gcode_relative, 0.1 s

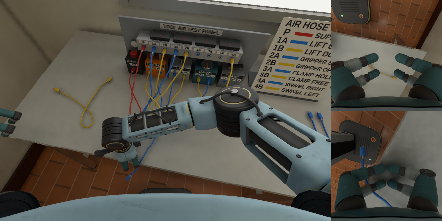R 283 136 -8, 0 0 -100, 95 31 0, 2, tips 19 -9 109, 19 9 109, -19 9 109, -19 -9 109. L 304 453 191, 0 0 -100, 0 100 0, 28, tips 19 22 109, 19 -22 109, -19 -22 109, -19 22 109. Base. Head 0 60. Camera 119 3 614, 51 0 -86, 0 -100 0

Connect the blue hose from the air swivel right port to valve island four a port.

T1 G91 G1 X-3.4 Y-13.2 Z0.7 A-0.3 B0.0 C0.6 S2.1
T2 G91 G1 X0.0 Y0.0 Z0.0 A0.0 B0.0 C0.0 S28.7
